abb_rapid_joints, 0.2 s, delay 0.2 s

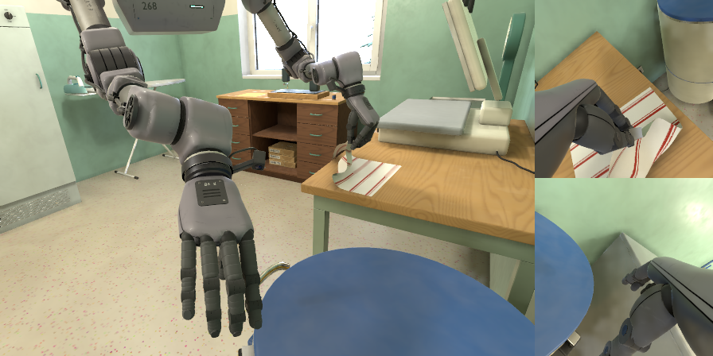R joints 41 -7 46 153 40 -160, 732 -115 873, 22 -13 -97, 97 -11 23, 96, tips 15 -12 123, 26 105 124, 5 106 125, -16 106 122, -40 102 103. L joints -24 40 121 24 -73 46, 336 409 871, -22 -17 -96, -89 -38 27, 0, tips 14 -39 125, 21 -51 126, 5 -49 127, -11 -47 122, -28 -48 109. Torso joints 521. Base. Camera 1012 -196 1136, -83 40 -38, 44 90 -4
T_ROB_R: MoveAbsJ [41.1,-7.1,46.1,153.2,40.2,-159.6], vmax, fine, tool0;
T_ROB_R: g_MoveTo 96.0;
T_ROB_R: Set_thumb [15.0,-12.0,123.1];
T_ROB_R: Set_index [25.9,105.4,124.4];
T_ROB_R: Set_middle [5.0,106.3,125.3];
T_ROB_R: Set_ring [-16.1,106.2,121.7];
T_ROB_R: Set_little [-39.7,102.0,103.2];
T_ROB_L: MoveAbsJ [-23.6,40.4,121.2,24.1,-73.2,46.4], vmax, fine, tool0;
T_ROB_L: g_MoveTo 0.0;
T_ROB_L: Set_thumb [13.9,-39.3,125.4];
T_ROB_L: Set_index [20.7,-51.0,125.8];
T_ROB_L: Set_middle [5.0,-49.0,126.7];
T_ROB_L: Set_ring [-10.8,-47.2,122.0];
T_ROB_L: Set_little [-28.3,-47.9,109.1];
Set_torso [520.7];
Set_base [0.0,0.0,0.0];

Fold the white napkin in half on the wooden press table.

T_ROB_L: MoveAbsJ [-20.9,43.0,118.4,33.1,-75.0,43.2], vmax, fine, tool0;
T_ROB_L: Set_thumb [16.0,-55.9,120.0];
T_ROB_L: Set_index [19.7,-42.1,122.8];
T_ROB_L: Set_middle [5.0,-43.5,123.5];
T_ROB_L: Set_ring [-10.8,-47.5,122.0];
T_ROB_L: Set_little [-28.2,-48.5,109.1];
Set_base [0.1,0.0,0.0];
